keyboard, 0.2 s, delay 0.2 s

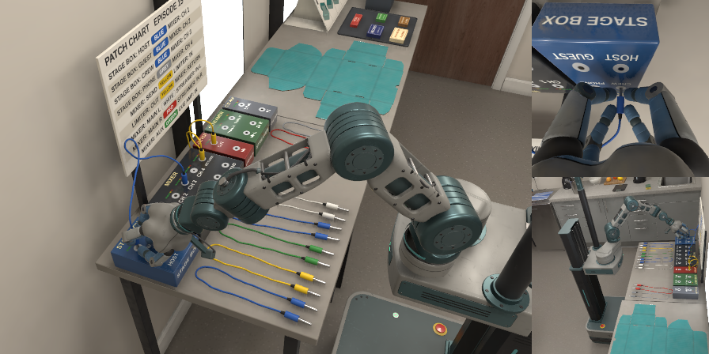R -256 817 665, -65 71 27, -72 -48 -50, 25, tips 0 -22 157, 22 0 157, 0 22 157, -22 0 157. Base. Camera 1758, 1 68 73, 100 -2 0

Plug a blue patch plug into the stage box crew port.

> a1 r4 ring 1 0 1
